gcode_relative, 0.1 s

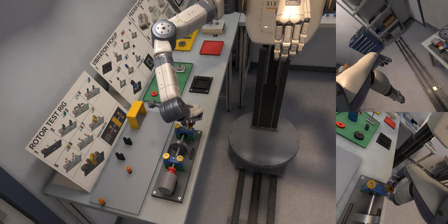R 535 -296 112, 0 0 -100, -98 20 0, 16, tips 16 29 124, 24 59 125, 6 60 126, -10 43 56, -22 42 51. L 508 -7 487, 0 0 -100, -100 0 0, 96, tips 15 12 123, 21 -106 124, 4 -106 125, -13 -107 122, -28 -104 102. Base. Camera 1190 -36 948, -61 -32 -73, -30 94 -16

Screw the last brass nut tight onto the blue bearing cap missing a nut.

T1 G91 G1 X0.2 Y-0.4 Z-2.6 A0.0 B0.0 C0.0 S0.7
